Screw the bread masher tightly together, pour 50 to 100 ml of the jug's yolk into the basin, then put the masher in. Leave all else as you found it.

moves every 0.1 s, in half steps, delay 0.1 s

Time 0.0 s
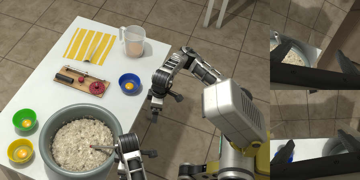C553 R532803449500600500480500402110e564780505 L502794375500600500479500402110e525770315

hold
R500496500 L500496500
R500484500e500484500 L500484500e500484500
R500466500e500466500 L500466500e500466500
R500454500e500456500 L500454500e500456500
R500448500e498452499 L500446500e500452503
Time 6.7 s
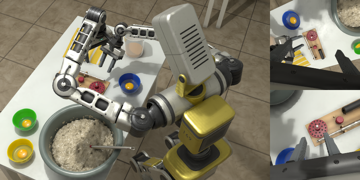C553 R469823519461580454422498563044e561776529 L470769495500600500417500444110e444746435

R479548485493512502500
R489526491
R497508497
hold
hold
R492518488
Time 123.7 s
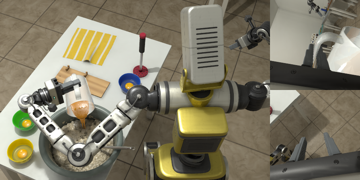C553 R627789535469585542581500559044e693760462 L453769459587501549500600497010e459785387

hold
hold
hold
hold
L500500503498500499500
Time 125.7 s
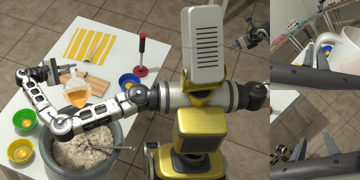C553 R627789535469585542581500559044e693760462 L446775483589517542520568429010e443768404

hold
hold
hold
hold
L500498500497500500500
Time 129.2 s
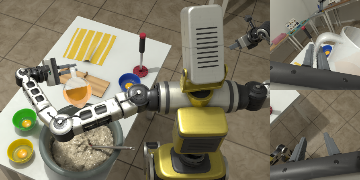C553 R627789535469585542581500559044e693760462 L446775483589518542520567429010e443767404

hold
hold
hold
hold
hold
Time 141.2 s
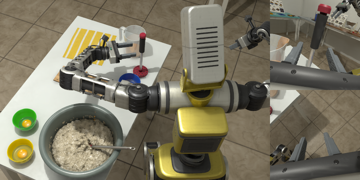C553 R627789535469585542581500559044e693760462 L508805540597506525525500403060e442768463

hold
hold
hold
hold
hold
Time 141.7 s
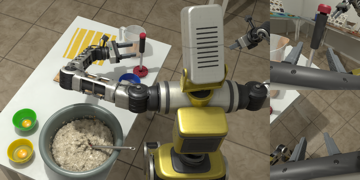C553 R627789535469585542581500559044e693760462 L508805540597506525525500403060e442768463

hold
hold
hold
hold
hold
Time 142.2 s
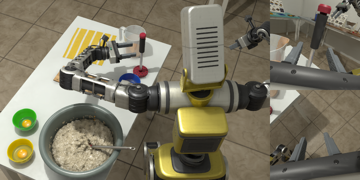C553 R627789535469585542581500559044e693760462 L508805540597506525525500403060e442768463

hold
hold
hold
hold
hold
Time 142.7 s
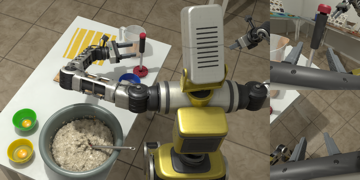C553 R627789535469585542581500559044e693760462 L508805540597506525525500403060e442768463

hold
L522502506
L545504509
L549502511
L540502508
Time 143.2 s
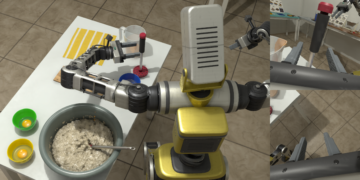C553 R627789535469585542581500559044e693760462 L514805541597506525525500403060e443769465

L536502507
L532502509
L519502506
hold
L500500500
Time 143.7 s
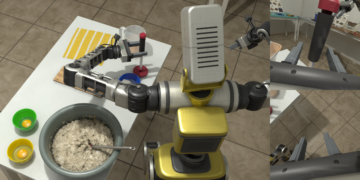C553 R627789535469585542581500559044e693760462 L522806543597506525525500403060e445770469

L500500500500500500460e500494503
L500500500500500500460e500494503
L500500500500500500460
hold
hold
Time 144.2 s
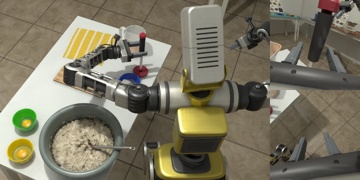C553 R627789534469585542581500559044e693760462 L522806543597506525525500403060e445770469

L500500500500500500460
L500500500500500500473
hold
hold
hold
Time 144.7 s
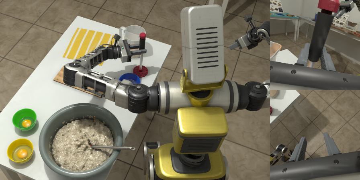C553 R627789535469585542581500559044e693760462 L522806543597506525525500403027e445770469

hold
hold
hold
hold
hold
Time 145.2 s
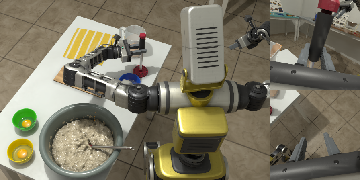C553 R627789535469585542581500559044e693760462 L522806543597506525525500403027e445770469

hold
hold
hold
hold
L500494500
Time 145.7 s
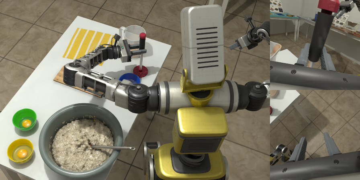C553 R627789535469585542581500559044e693760462 L522806543597506525525500403027e445770469

L500472500
L500444500
L498420499
L497404497
L492400491e485462474
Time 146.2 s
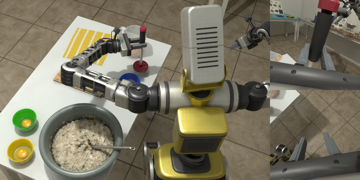C553 R627789535469585542581500559044e693760462 L521795543597506525525500403027e443766466

L487400484e488464468
L481402479501500498500e486474461
L475408471e487478457
L469416460500500500500
L461424450496500505500
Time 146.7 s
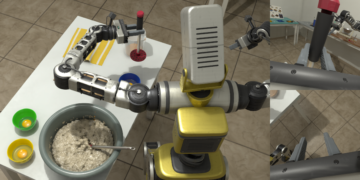C553 R627789535469585542581500559044e693760462 L516767537597506525525500403027e439757457

L455438442485498511500
L451452434477496517500
L448468426475494520500
L445482420472494521500
L444496418470496519500
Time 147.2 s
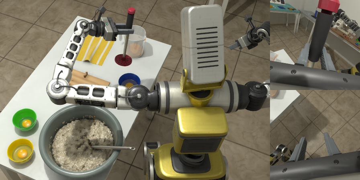C553 R627789535469585542581500559044e693760462 L503754519593525526530487406027e436758438

L446508416472496518500
L447520415472494518500
L448528413473494519500
L451536413473496516500e512536449
L455542414473496516500e515536449
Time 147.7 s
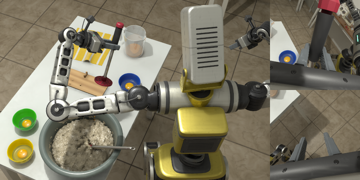C553 R627789535469585542581500559044e693760462 L489757498586545523539470413027e437766422

L457548415473498516500e516532453
L458552417473498516500
L461556419473496516500
L463562420473498516500
L466566423474498515500e530490431
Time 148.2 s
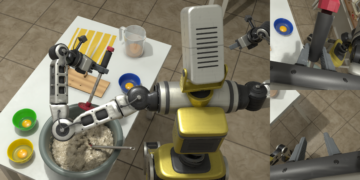C553 R627789535469585542581500559044e693760462 L476772473576564512549455425027e442775408

L469570426473498516500e534466424
L471574427473498519500e536450428
L472576431473498519500e535442438
L476580437473498519500e532430451
L479584442473500519500e525424468
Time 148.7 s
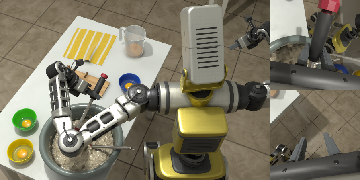C553 R627789534469585542581500559044e693760462 L469790455566575499558448437027e452767389

L481584452475500520500e513438488
L486580464480500517500e505462497
L493568478488500511500e500490500
L496552489
L498530496
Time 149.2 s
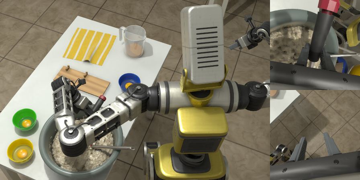C553 R627789535469585542581500559044e693760462 L465813444555582484565446447027e455754384

hold
hold
hold
hold
L500498500497500500500
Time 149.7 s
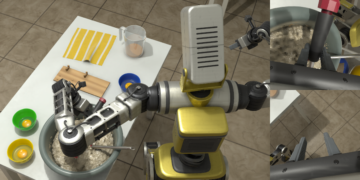C553 R627789534469585542581500559044e693760462 L465816443554582484566446447027e455755385

hold
hold
hold
hold
hold
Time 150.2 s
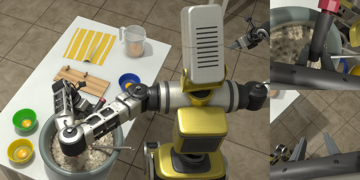C553 R627789534469585542581500559044e693760462 L465816443555582483566446448027e455755385

hold
hold
hold
L501518498
L501536496
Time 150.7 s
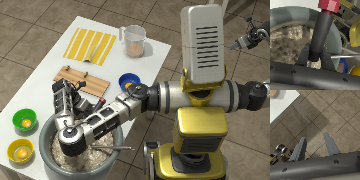C553 R627789535469585542581500559044e693760462 L465816443555582483566446448027e455755385

L501534496
L500522497
L500516500
L499514502
hold
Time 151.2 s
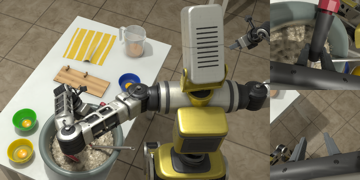C553 R627789535469585542581500559044e693760462 L465824443554582482566446448027e454755386

L500504500
L500502500502500501500
hold
hold
hold
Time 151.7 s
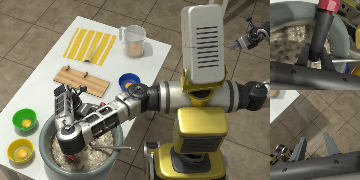C553 R627789534469585542581500559044e693760462 L465824443554582483566446448027e454755387

hold
hold
hold
L500502500501500498527
hold
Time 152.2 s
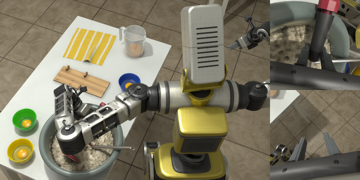C553 R627789534469585542581500559044e693760462 L465824443554582483566446448029e454755386

hold
hold
L496492502
L485476505
L475462507e499502502
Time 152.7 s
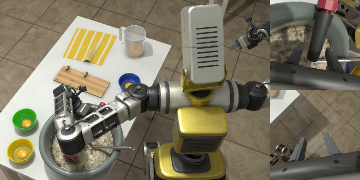C553 R627789535469585542581500559044e693760462 L464823443555582483566446447054e454755386

L472452508e499500502
L472442508
L472428508e495466512
L472420508e498440514
L474418509e501432517
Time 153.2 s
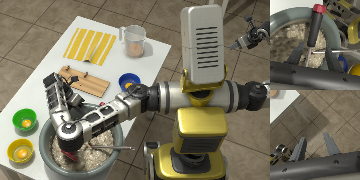C553 R627789535469585542581500559044e693760462 L457809445555582484566446447054e453752388

L475416507e504438517
L474416509e506432524
L479436506500500500500e507444519
L492470503e504474511
hold
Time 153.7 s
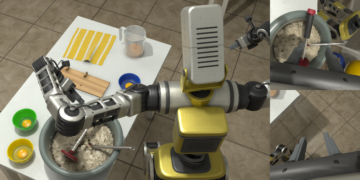C553 R627789535469585542581500559044e693760462 L450787447554582483566446447054e454735393

hold
hold
hold
hold
hold
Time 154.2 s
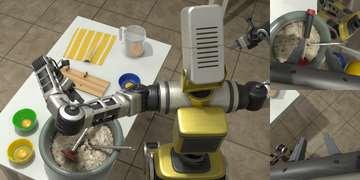C553 R627789535469585542581500559044e693760462 L450787447554582483566446447054e454734393

hold
hold
hold
hold
hold
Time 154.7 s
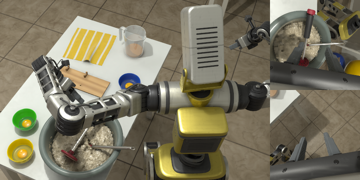C553 R627789535469585542581500559044e693760462 L450787447554582483566446447054e454734393

hold
hold
hold
hold
hold
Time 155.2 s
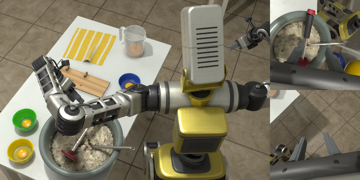C553 R627789535469585542581500559044e693760462 L450787447554582483566446447054e454734393

hold
hold
hold
hold
hold
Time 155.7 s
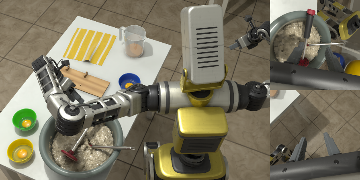C553 R627789535469585542581500559044e693760462 L450787447554582483566446447054e454734393

hold
hold
hold
hold
hold
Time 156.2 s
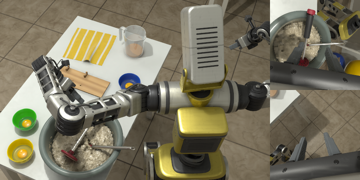C553 R627789535469585542581500559044e693760462 L450787447554582483566446447054e454734393

done
